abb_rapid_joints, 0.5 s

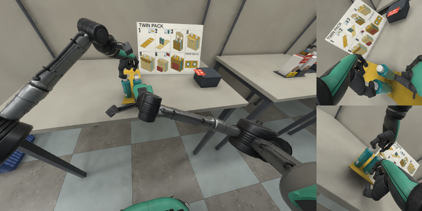R joints 64 31 -65 120 3 -85 65, 559 -18 35, 42 0 -91, 90 9 42, 15, tips 17 26 106, 17 68 108, 6 43 75, -10 40 66, -21 40 59. L joints 84 17 -49 78 54 -77 5, 665 11 110, 9 0 -100, -77 64 -6, 32, tips 14 -15 108, 15 -80 110, 6 -43 75, -10 -40 66, -22 -39 60. Torso joints 155. Base. Head -12 32. Camera 192 -18 375, 68 -17 -72, -19 -98 5
T_ROB_R: MoveAbsJ [64.5,30.7,-65.2,120.3,3.0,-84.7,64.6], vmax, fine, tool0;
T_ROB_R: g_MoveTo 14.6;
T_ROB_R: Set_thumb [16.9,26.0,106.3];
T_ROB_R: Set_index [17.1,67.8,108.1];
T_ROB_R: Set_middle [6.0,43.4,74.7];
T_ROB_R: Set_ring [-9.6,39.7,66.4];
T_ROB_R: Set_little [-21.1,39.6,59.1];
T_ROB_L: MoveAbsJ [83.8,17.5,-49.3,78.0,53.8,-76.8,4.6], vmax, fine, tool0;
T_ROB_L: g_MoveTo 32.0;
T_ROB_L: Set_thumb [14.2,-14.5,108.2];
T_ROB_L: Set_index [15.3,-79.6,109.9];
T_ROB_L: Set_middle [6.0,-43.4,74.6];
T_ROB_L: Set_ring [-10.0,-40.0,66.1];
T_ROB_L: Set_little [-21.6,-38.9,60.1];
Set_torso [155.3];
Set_base [0.0,0.0,0.0];
Set_head [-11.5,32.0];

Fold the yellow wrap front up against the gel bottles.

T_ROB_R: MoveAbsJ [66.4,31.7,-68.3,119.6,-12.5,-78.3,69.2], vmax, fine, tool0;
T_ROB_R: g_MoveTo 14.0;
T_ROB_R: Set_thumb [16.7,26.8,106.1];
T_ROB_R: Set_index [17.6,68.0,107.3];
T_ROB_R: Set_middle [5.8,44.0,74.1];
T_ROB_R: Set_ring [-9.6,39.9,66.0];
T_ROB_R: Set_little [-21.3,39.5,58.7];
T_ROB_L: MoveAbsJ [83.6,17.5,-49.3,78.1,53.8,-76.5,4.5], vmax, fine, tool0;
T_ROB_L: g_MoveTo 35.0;
T_ROB_L: Set_thumb [16.4,-11.4,110.4];
T_ROB_L: Set_index [15.2,-78.8,109.9];
T_ROB_L: Set_middle [6.1,-43.2,74.7];
T_ROB_L: Set_ring [-10.1,-40.1,66.1];
T_ROB_L: Set_little [-21.3,-38.7,60.6];
Set_torso [154.5];
